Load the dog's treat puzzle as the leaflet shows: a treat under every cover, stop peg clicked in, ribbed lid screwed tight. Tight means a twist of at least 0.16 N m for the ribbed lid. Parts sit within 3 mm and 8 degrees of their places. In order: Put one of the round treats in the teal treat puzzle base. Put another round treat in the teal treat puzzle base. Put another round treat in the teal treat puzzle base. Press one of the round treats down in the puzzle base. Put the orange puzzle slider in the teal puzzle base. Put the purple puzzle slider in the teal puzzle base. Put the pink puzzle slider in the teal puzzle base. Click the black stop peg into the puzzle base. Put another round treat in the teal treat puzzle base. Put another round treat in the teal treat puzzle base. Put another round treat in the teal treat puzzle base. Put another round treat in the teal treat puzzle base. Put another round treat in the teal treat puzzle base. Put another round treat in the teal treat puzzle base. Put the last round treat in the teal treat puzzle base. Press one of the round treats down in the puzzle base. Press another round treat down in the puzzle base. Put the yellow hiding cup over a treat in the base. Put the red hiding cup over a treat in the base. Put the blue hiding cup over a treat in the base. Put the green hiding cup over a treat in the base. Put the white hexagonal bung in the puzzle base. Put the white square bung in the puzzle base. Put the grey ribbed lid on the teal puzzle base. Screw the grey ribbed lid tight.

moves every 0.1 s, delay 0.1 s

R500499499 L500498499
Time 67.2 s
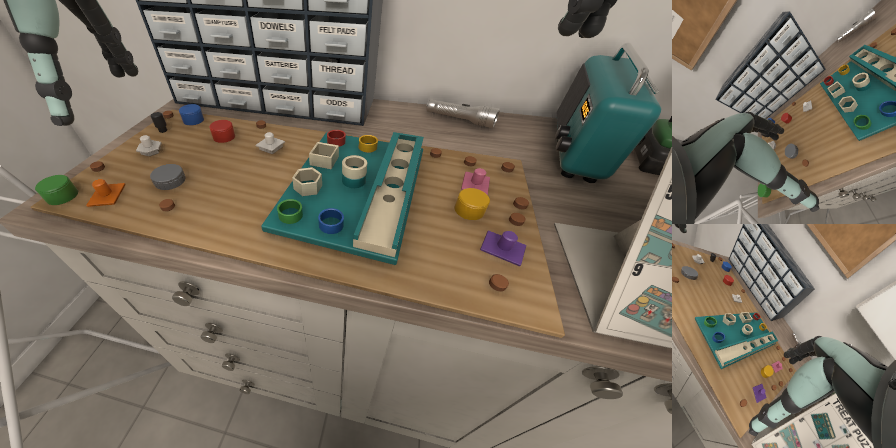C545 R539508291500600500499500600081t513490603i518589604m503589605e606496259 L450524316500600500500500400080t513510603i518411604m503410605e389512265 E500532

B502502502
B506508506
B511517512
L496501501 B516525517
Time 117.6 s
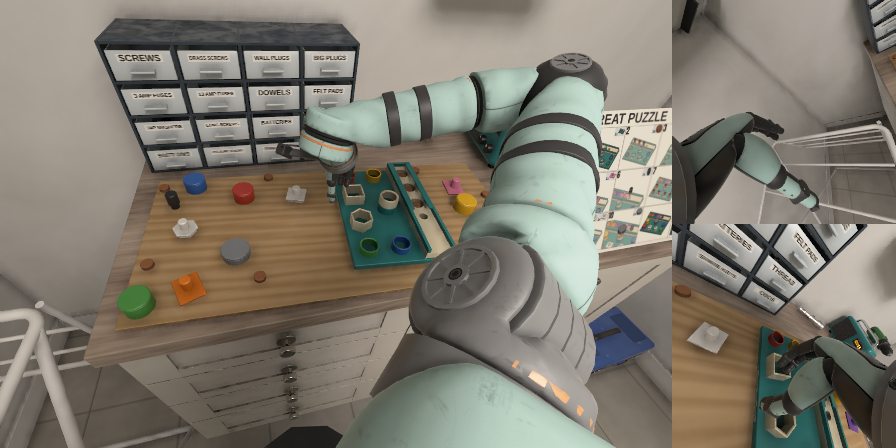C545 R508597370500600500541500591044t513510605i520566605m506567605e572531340 L384528258500600500578500437080t513510603i518411604m503410605e395510173 E448542

R450502479500506500500t500508499i500495499m500496499e445518523
R452501475500506500500t500501500i500499500m500499500e441503516
R455501471500505500500t499500500e441497510
R457501468500505501500t500498500e443496505
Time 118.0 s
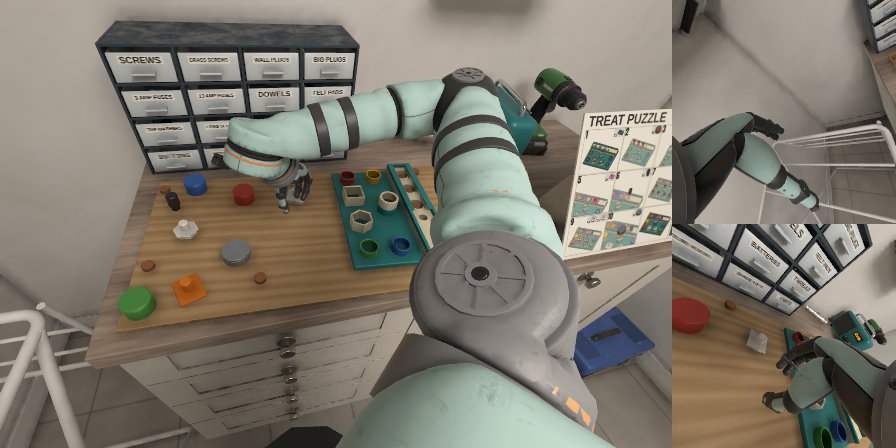C545 R483599359500600500550500587036t513515604i520564605m506564605e542540352 L384529258499600500578500437080t513510603i518411604m503410605e395510173 E448542

R461503466500506500500i500501500m500501500e443494500
R463503464500506500500e443494495
R465503461500505501500e445493490
R466504459500505501500e446495486
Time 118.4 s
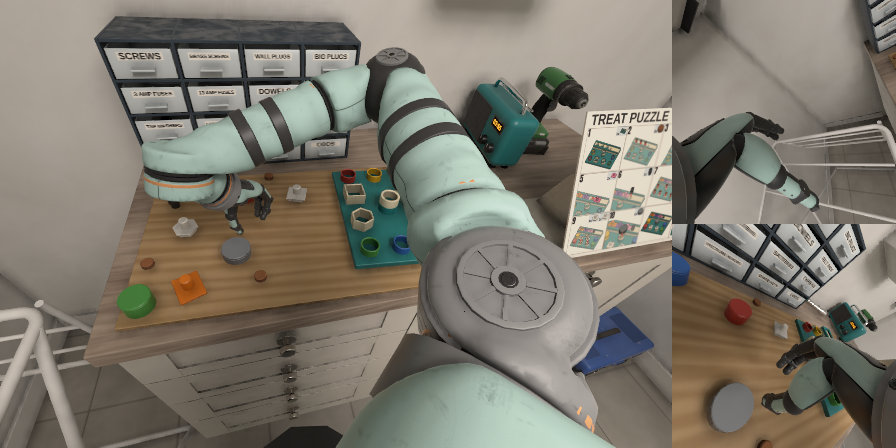C545 R466600343500600501558499582038t513514604i520564605m506565605e518536350 L384528258500600500578500437080t513510603i518411604m503410605e396510173 E448542

R466505460499505500500e446496481
R467508462499506500500e450497478
R470508468500506501500e458499478
R475509476500505501500e467505481
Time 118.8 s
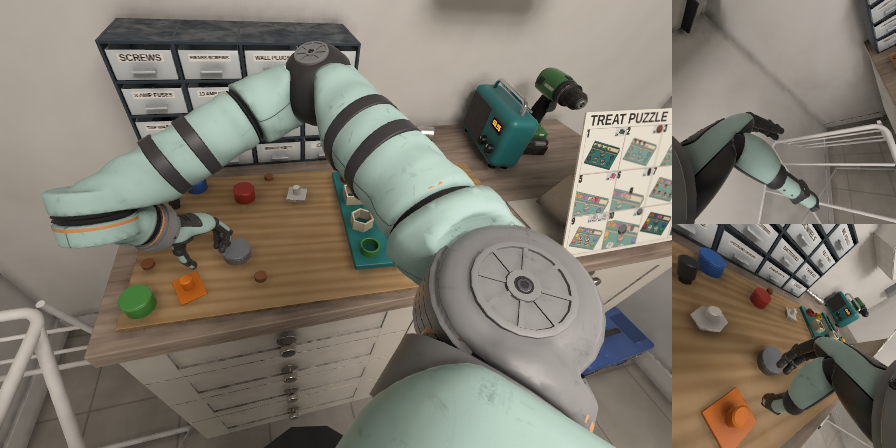C545 R451604327501600501565499576038t513514604i520564605m506565605e496534341 L384528258500600500578500437080t513510603i518411604m503410605e396510173 E448542

R484508486499503501500e480507488
R493507493499502501500
hold
hold
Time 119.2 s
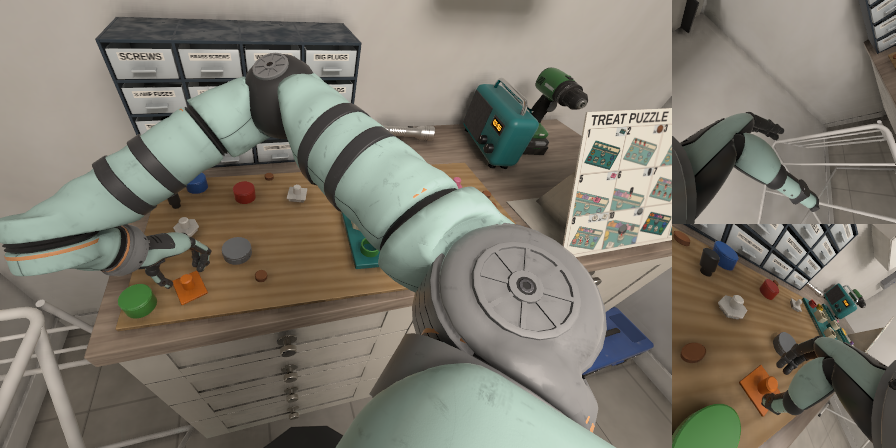C545 R446607323501600500568500574038t513514604i520564605m506565605e490536337 L384528257500600500578500437080t513510603i518411604m503410605e396510173 E448542

hold
R501499500
hold
hold
hold
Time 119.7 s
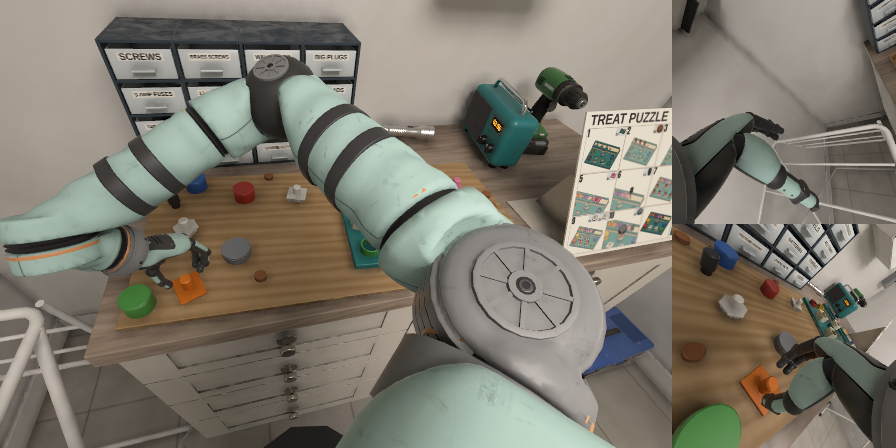C545 R446607323500600500567500574038t513514604i520564605m506565605e490537337 L384528257500600500578500437080t513510603i518411604m503410605e396510173 E448542

R502498500
hold
R502499500
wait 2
R501507500t500505500i500494500m500494500
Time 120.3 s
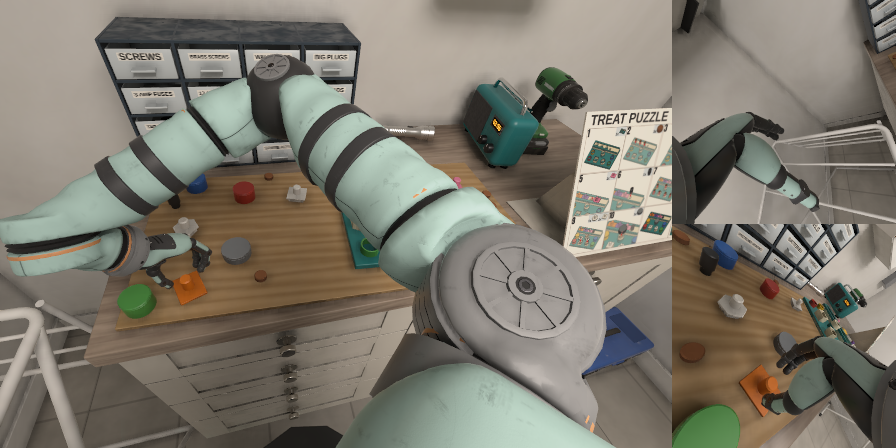C545 R446607323500600500567500574038t513514604i520564605m506565605e490537337 L384528257500600500578500437080t513510603i518411604m503410605e396510173 E448542

R501515500t500511500i500489500m500489500
R502511500t500512500i500488500m500488500
Rt500511500i500491500m500489500
Rt500503500i500494500m500494500
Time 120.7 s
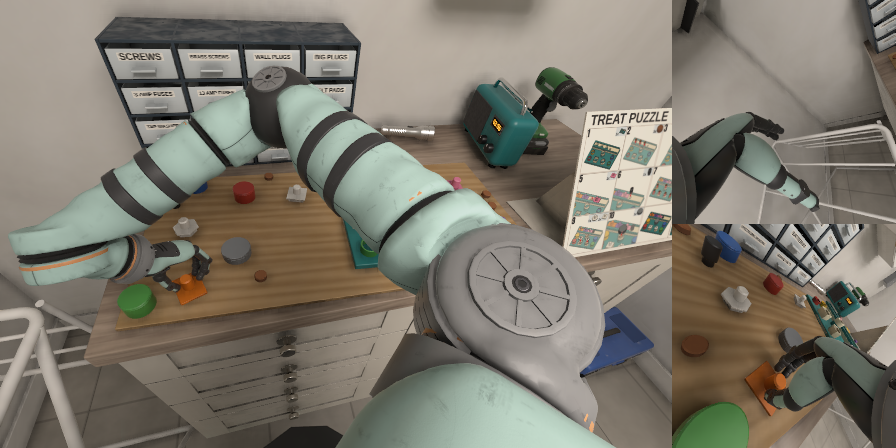C545 R447612323500600500567500574018t513524604i520554606m506554605e490540337 L384528257500600500578500437080t513510603i518411604m503410605e396510173 E448542

R501497500t500499500i500499500m500499500
R501492500500501500500t500505498i499497499m499497498
R503486501500502500500t501513496i499495498m499495497
R515482508500503500500t502516495i499493498m499493497
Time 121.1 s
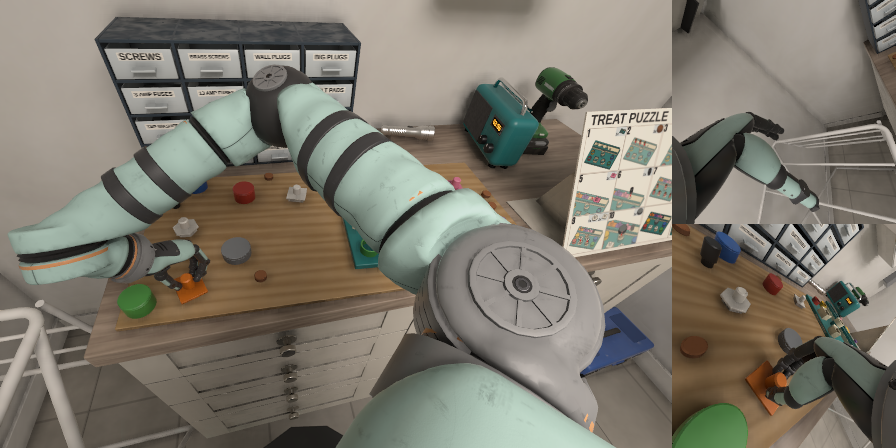C545 R447610323500600500568500573015t513524604i520551606m505552605e491538338 L384528257500600500578500437080t513510603i518411604m503410605e396510173 E448542

R528480516500504500500t501514495i499493497m500494497
R535482525500505500500t501515495i499492497m500492497
R537485532500505500500e540489518
R536488537500505499500e541492516
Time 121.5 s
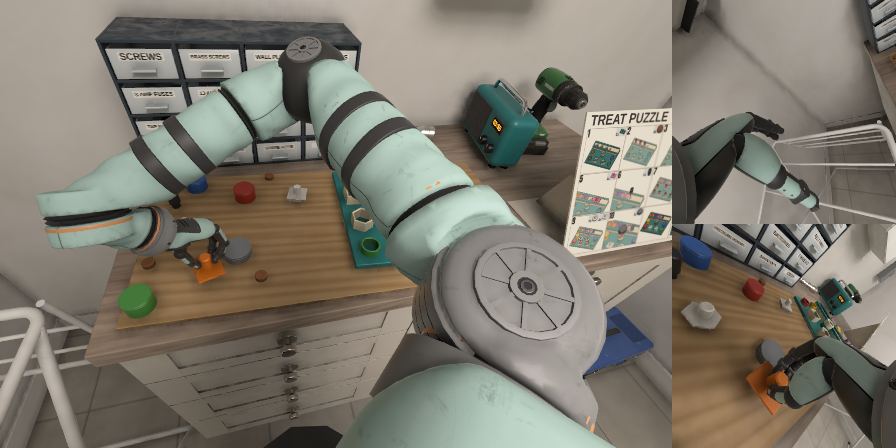C545 R458602332500600500573500569013t513526604i520551605m505551605e506531345 L384528257500600500578500437080t513510603i518411604m503410605e396510173 E448542

R534490540500505499500
R533491539500505499500
R534492538501504499500
R537493536501504500500
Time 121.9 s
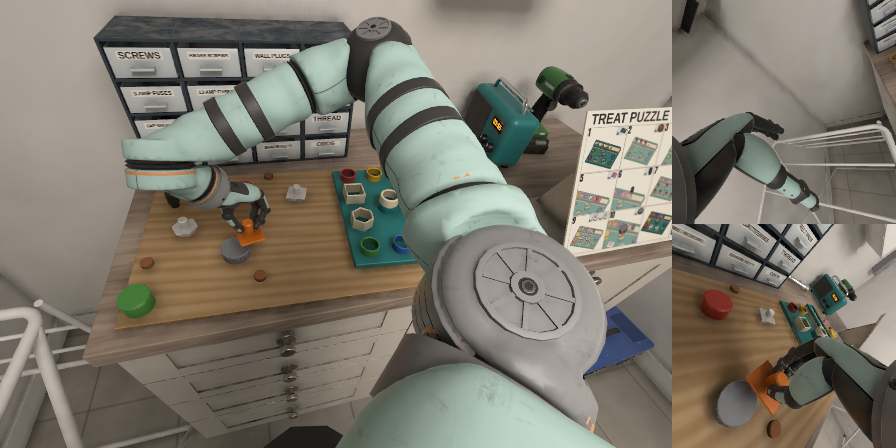C545 R473598349500600499578500563012t513526604i521551605m505551605e524527349 L384528257500600500578500437080t513510603i518411604m503410605e396510173 E448542

R540493532500505500500
R543494528500505500500
R544495525501504499500
R546495521501504499500
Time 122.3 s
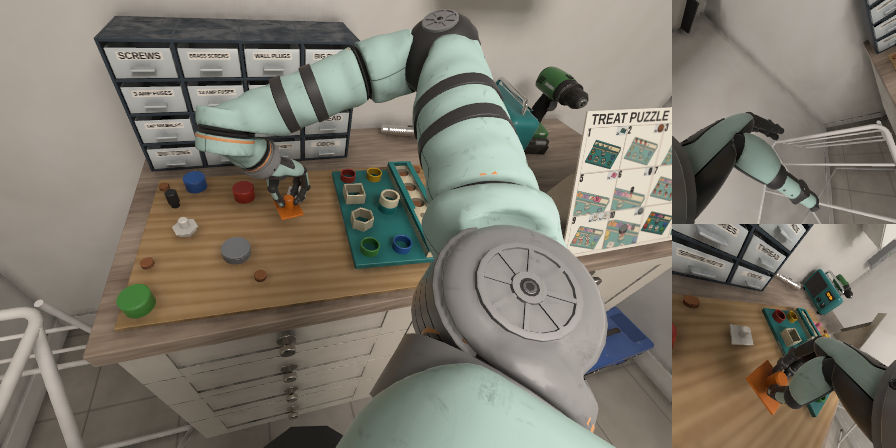C545 R491596363500600499582501558012t513526604i521551605m505551605e543525349 L384528257500600500578500437080t513510603i518411604m503410605e396510173 E448542

R549495516501505500500
R550495510501505500500
R551496505500505499500
R551497501500505499500
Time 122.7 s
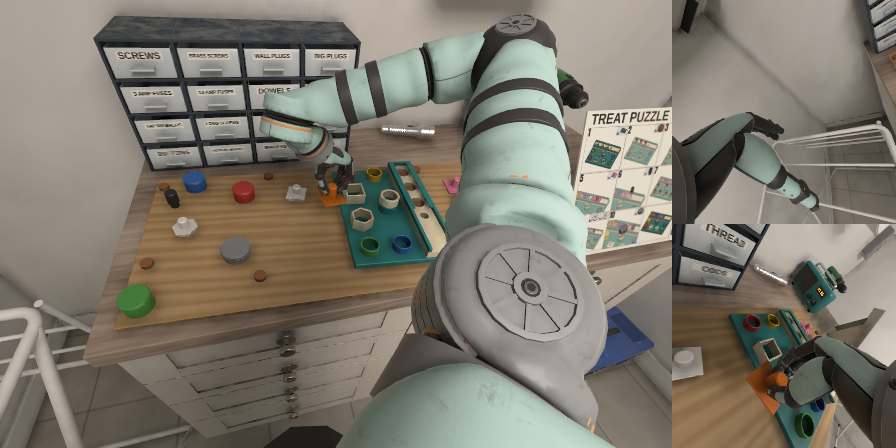C545 R513594370499600500586500552012t513526604i521551605m505551605e564524343 L384528257500600500578500437080t513510603i518411604m503410605e396510173 E448542

R551497497500505499500
R551498493500504499500
R551499490500504499500
R550500487500505500500
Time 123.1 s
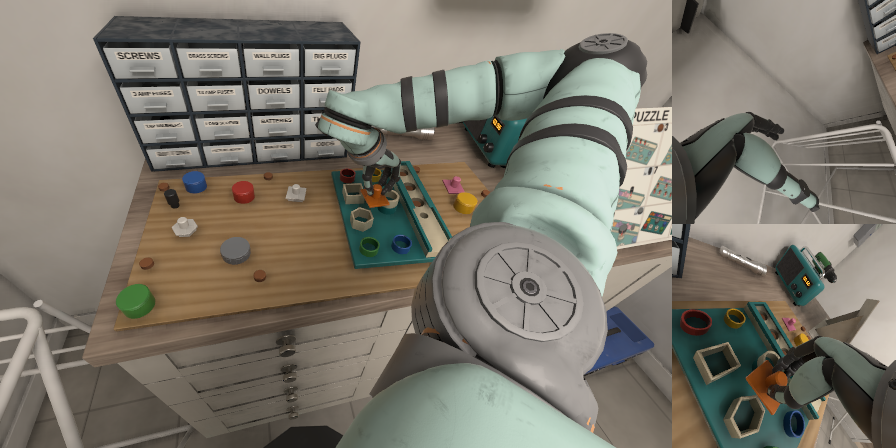C545 R536594368500600500589500546012t513526604i521551605m505551605e583526331 L384528258500600500578500437080t513510603i518411604m503410605e395510173 E448542

R548502486500505500500
R542505491500505499500
R533508497500505499500e512494483
R520509500e503492493
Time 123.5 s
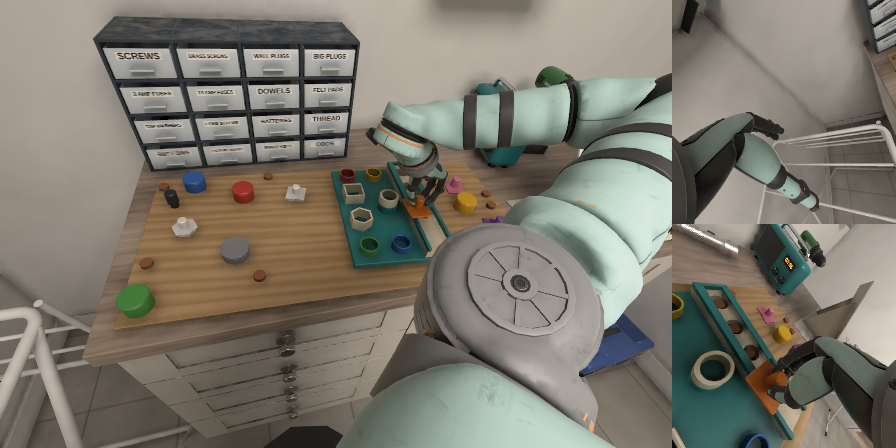C545 R555597364500600500592500539012t513526604i521551605m505551605e593526319 L384528258500600500578500437080t513510603i518411604m503410605e395510173 E448542

R509508500500502499500e499495500
R503504499e498499502
R501500499500500500500e499499501
hold
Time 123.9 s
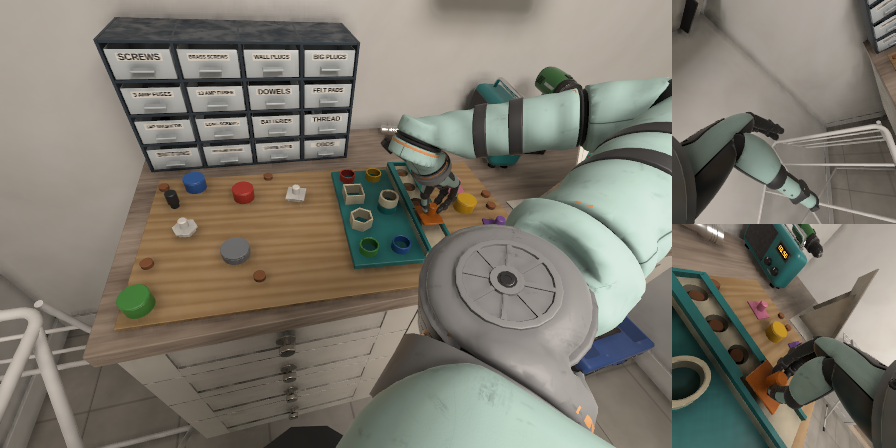C545 R559600365500600500593500537012t513526604i521551605m505551605e593524318 L384528258500600500578500437080t513510603i518411604m503410605e395510173 E448542

hold
hold
hold
R499498499i498491498
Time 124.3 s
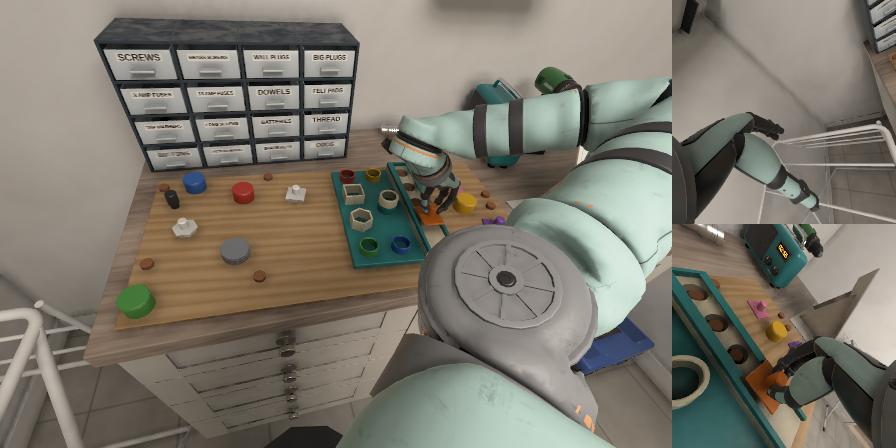C545 R559600365500600500593500537012t513526604i521551605m505551605e593525319 L384528258500600500578500437080t513510603i518411604m503410605e395510173 E448542

hold
R499498498
hold
hold
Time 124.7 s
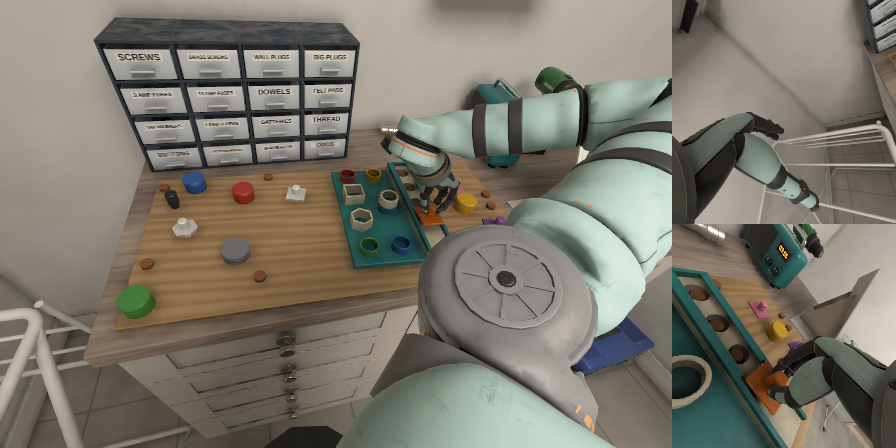C545 R559600365500600500593500537012t513526604i521551606m505551605e593525319 L384528258500600500578500437080t513510603i518411604m503410605e395510173 E448542

hold
R501500498502502502500
R502502497504504503500
R501503498503503502500
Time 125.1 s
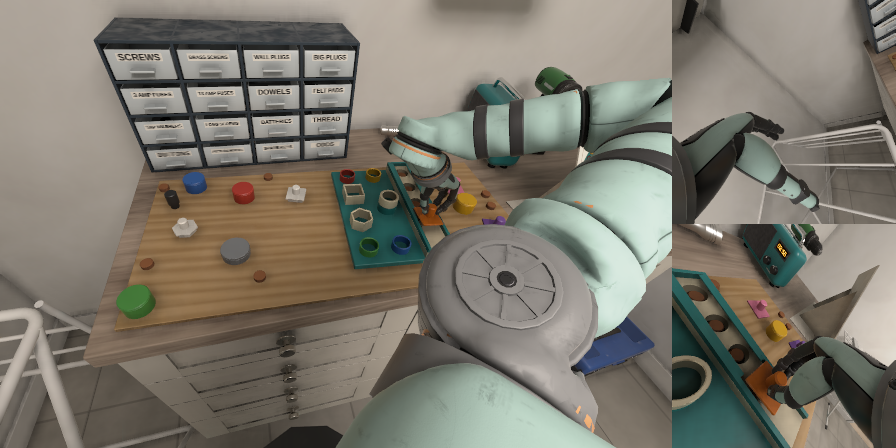C545 R559601364498600503594501534012t513526604i521551606m505551605e594525318 L384528258500600500578500437080t513510603i518411604m503410605e395510173 E448542

R500504499
R500504499
R500504499
Ri498491496
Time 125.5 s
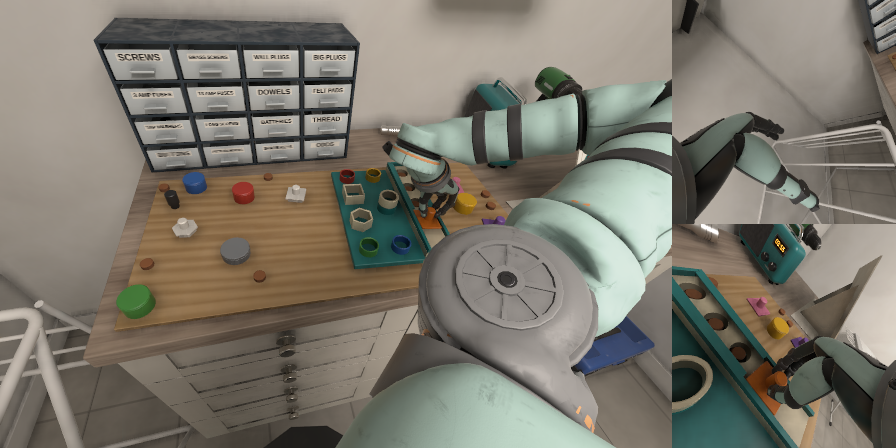C545 R559603364497600504594501533012t513526604i521551606m505551605e593525319 L384528258500600500578500437080t513510603i518411604m503410605e395510173 E448542

hold
hold
hold
R500499500500501499500
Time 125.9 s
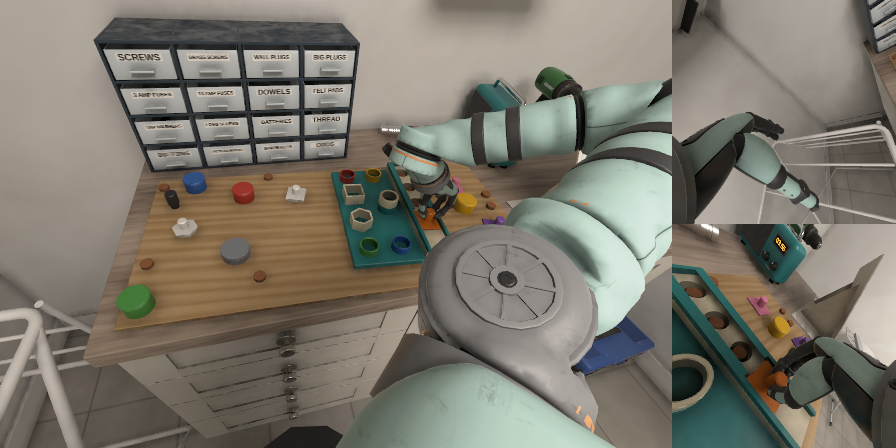C545 R559604364497600504594501533012t513526604i521550605m505551605e593525319 L384528258500600500578500437080t513510603i518411604m503410605e395510173 E448542

R500500501500501498500
R500499502
R499498504
R498498510
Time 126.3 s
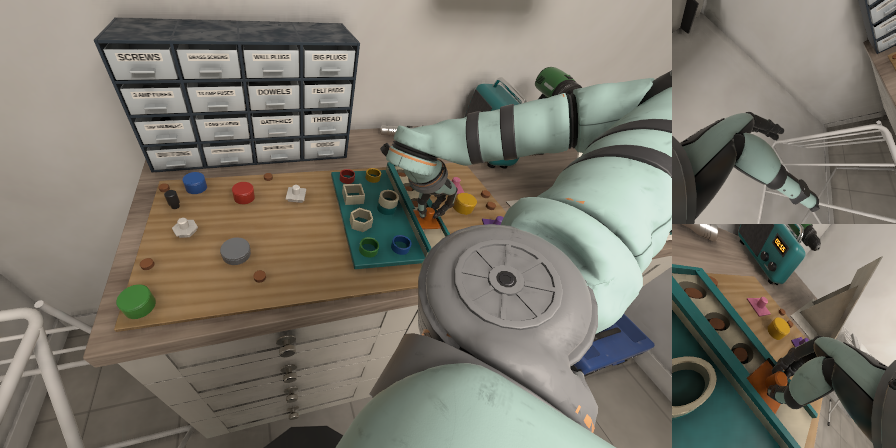C545 R559604366499600503595500532012t513526604i521550605m505551605e592525321 L384528258500600500578500437080t513510603i518411604m503410605e395510173 E448542

R498498516
R497499523
R495499528
R495498530501500499500
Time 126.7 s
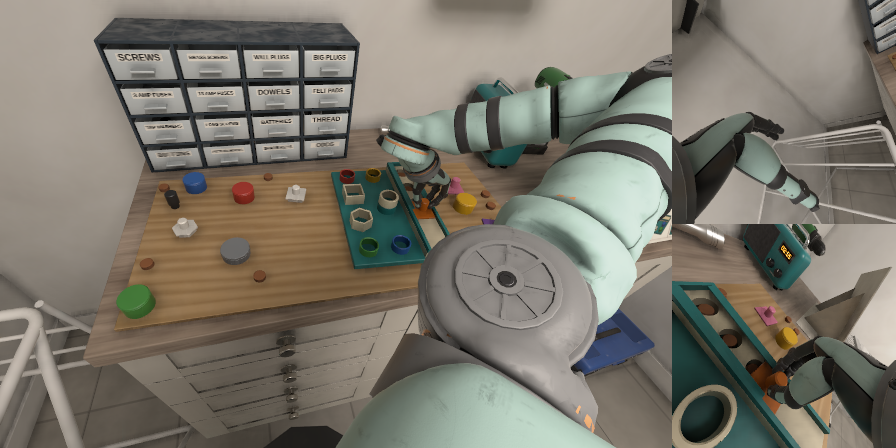C545 R557604375499600503595500532012t513526604i521550605m505551605e589525325 L384528258500600500578500437080t513510603i518411604m503410605e395510173 E448542

R495498530
R495498530
R496498530t503515496m500493497
R496498529
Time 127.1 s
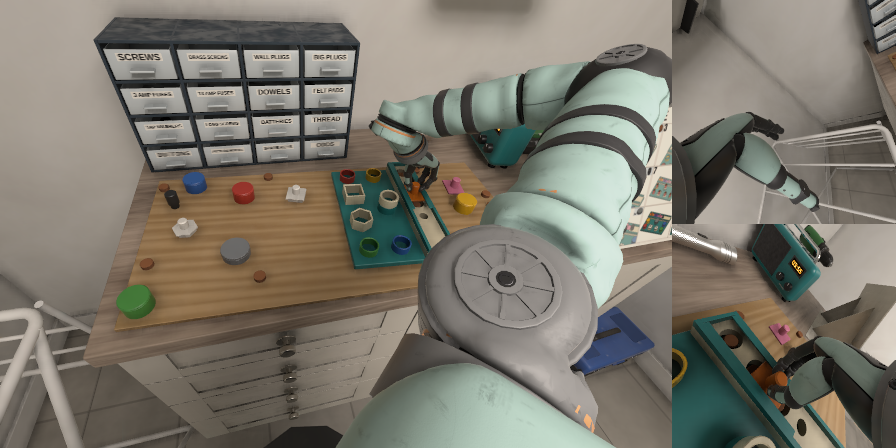C545 R555604390500600503595499532012t513526604i521550605m505551605e580527334 L384528258500600500578500437080t513510603i518411604m503410605e395510173 E448542

R495498529
R495498530
R495498529
R497498520
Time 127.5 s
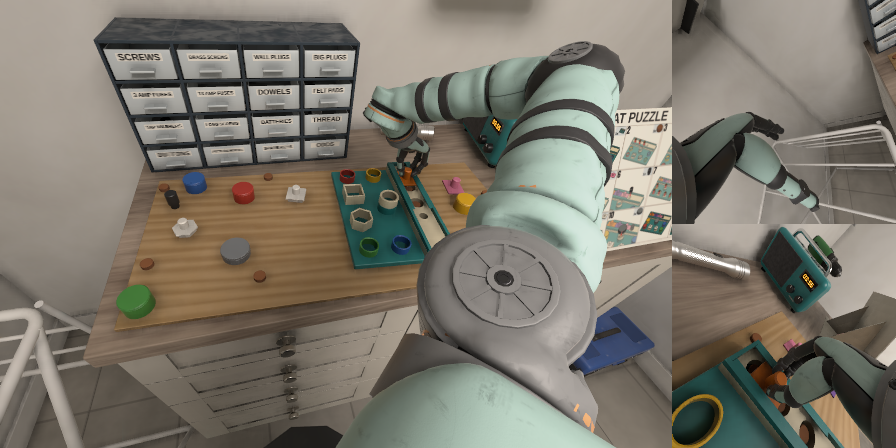C545 R553604404500600503595499532012t513525604i521550605m505550605e571529340 L384528258500600500578500437080t513510603i518411604m503410605e395510173 E448542

R499498511
R499498504
hold
hold
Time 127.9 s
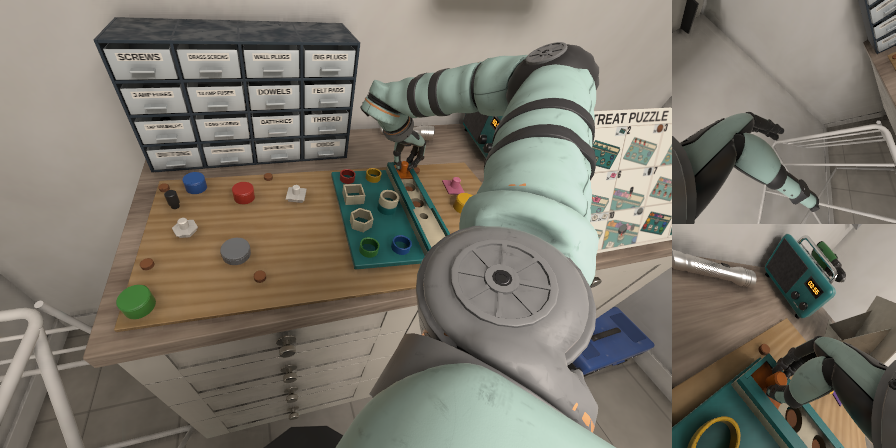C545 R552604407500600504595499532012t513525604i521550605m505550605e569529342 L384528258499600500578500437080t513510603i518411604m503410605e395510173 E448542

hold
Rt502512497i498493498m500495498
Rt501504499i499498499m500498499
Rt500499500i500501500m500501500
Rt500499500i500501500m500501500
Rt500498500i500502500m500502500
Rt500498500i500502500m500502500
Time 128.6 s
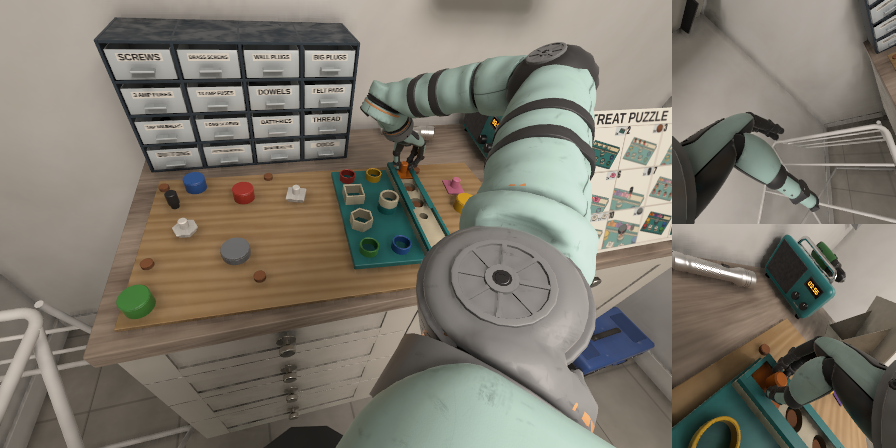C545 R552604407500600504595499532017t513523605i521553605m505553605e569529342 L384528258500600500578500437080t513510603i518411604m503410605e395510173 E448542

Rt500494500i500507500m500507500
Rt500490500i500512500m500512500
Rt500492500
Rm500506500
hold
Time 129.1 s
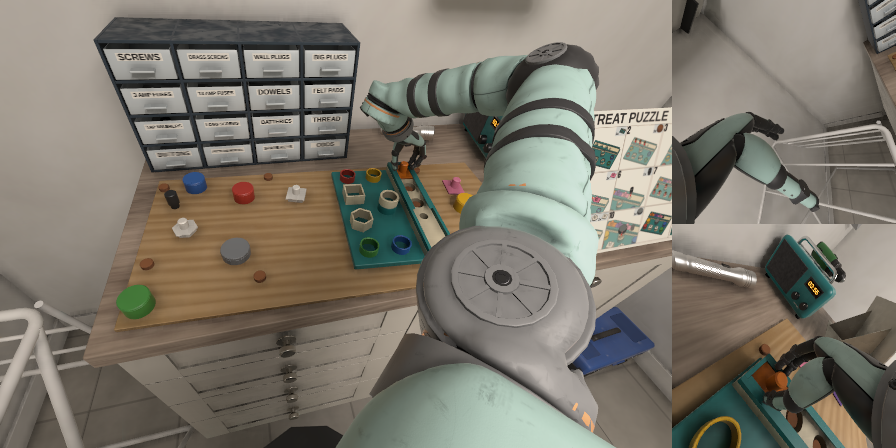C545 R552604407500600504595499532036t513515605i521564605m505564605e569529342 L384528258500600500578500437080t513510603i518411604m503410605e395510173 E448542

hold
hold
Ri499500500
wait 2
R501496499
R501491499
R503486497500499500500
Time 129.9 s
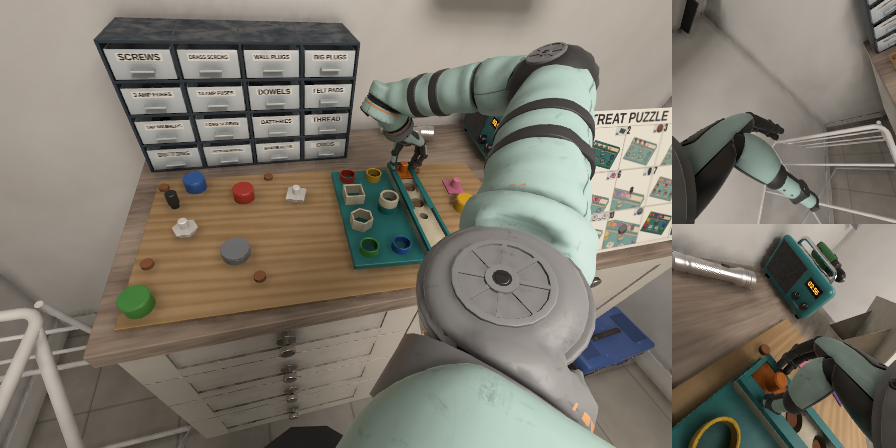C545 R552603407500600504595499532039t513514605i520565605m506564605e569529341 L384528258500600500578500437080t513510603i518411604m503410605e395510173 E448542

R514483488499498500500
R526483480499497500500
R536489474499497500500
R541495470499497500500e536499469
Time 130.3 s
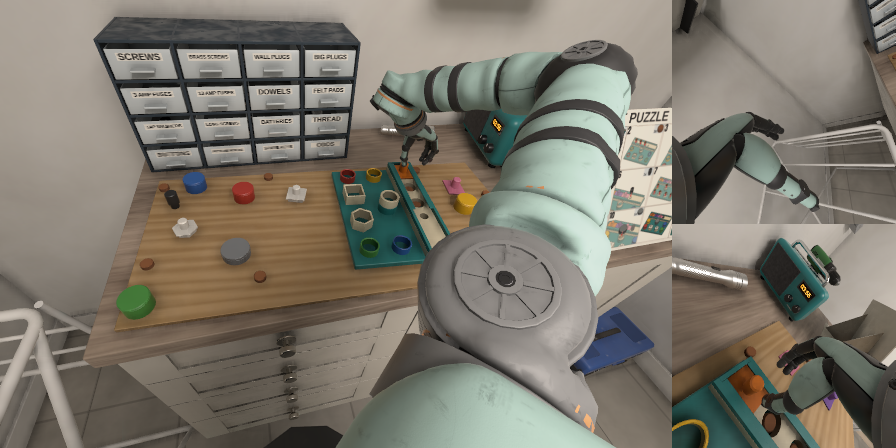C545 R560597402500600503593499536039t513513605i520565605m506564605e581526332 L384528258500600500578500437080t513510603i518411604m503410605e395510173 E448542

R542498469499497500500
R541502469499497500500
R542504470499497500500
R541505470499498500500
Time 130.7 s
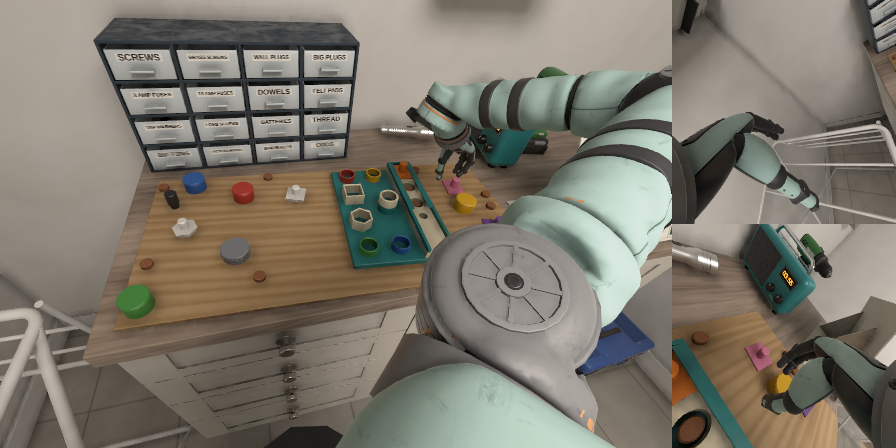C545 R576598390500600502592499540039t513513605i520565605m506564605e592526320 L384528258500600500578500437080t513510603i518411604m503410605e395510173 E448542

R541507469499498500500e514487467
R540509470499497500500e507481472
R535510474499497500500e502483480
R528511480499497500500e499486489
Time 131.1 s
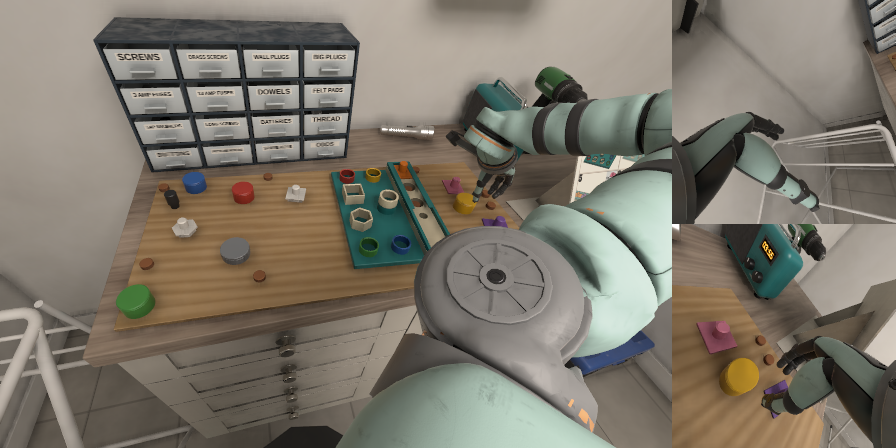C545 R597602376500600501590500544039t513513605i520565605m505564605e599519304 L384528258500600500578500437080t513510603i518411604m503410605e395510173 E448542

R517511487e498492497
R508508493e498496502
R503504497
hold
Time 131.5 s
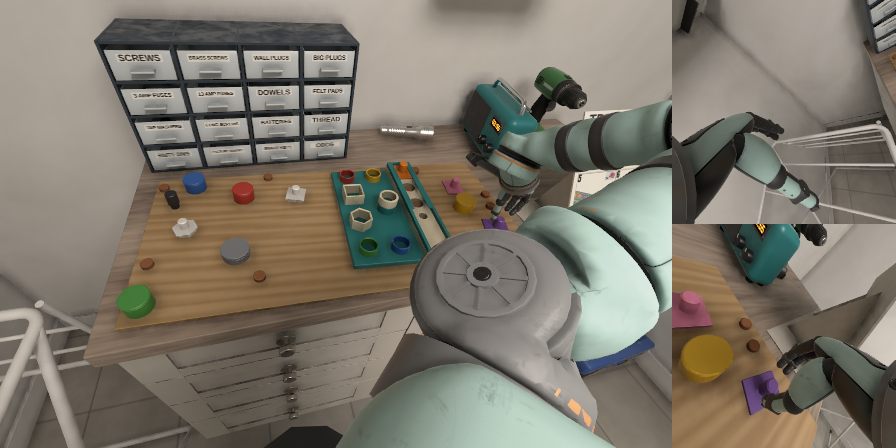C545 R603607371500600500589500546039t513513605i520565605m505564605e599517303 L384528258500600500578500437080t513510603i518411604m503410605e395510173 E448542

hold
hold
hold
R499507498t500503500i500497500m500497500e496499507
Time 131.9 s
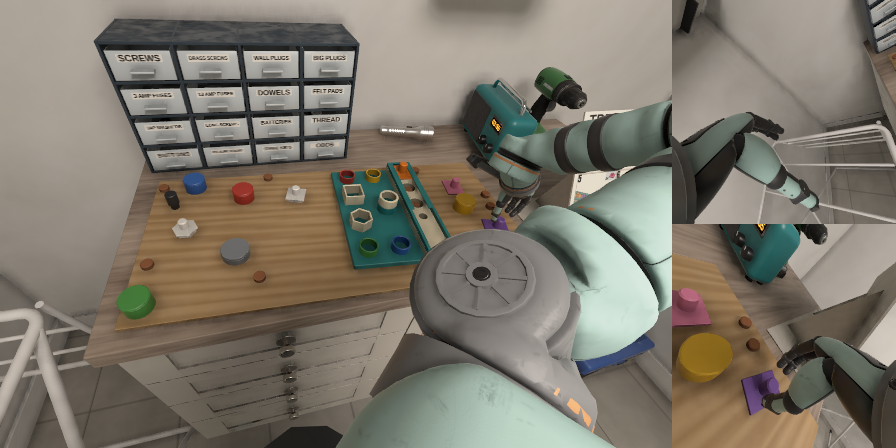C545 R603608371500600500589500546039t513513605i520565605m505564605e598517303 L384528258500600500578500437080t513510603i518411604m503410605e395510173 E448542

R499514498t500509500i500492500m500491500e493499513
R499510498t500512500i500488500m500488500e495500509
Rt500512500i500488500m500488500
Rt500507500i500495500m500494500
